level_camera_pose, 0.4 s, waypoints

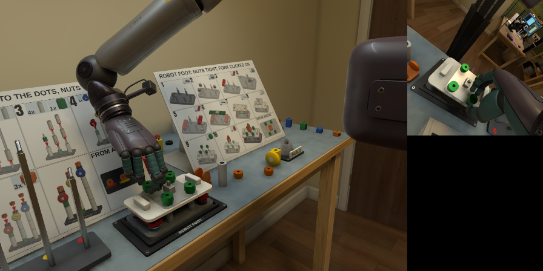R -124 252 485, 0 100 0, 71 0 -71, 28, tips 15 25 125, 24 69 125, 6 68 125, -10 40 66, -22 39 59. Base. Camera 329, -2 31 95, 100 6 0
R469563371500600500571500429028t500500500i500500500m500500500r500500500l500500500 B500500500

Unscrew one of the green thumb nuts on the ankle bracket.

R469563371499600500571500429016t500506499i500493500m500493500
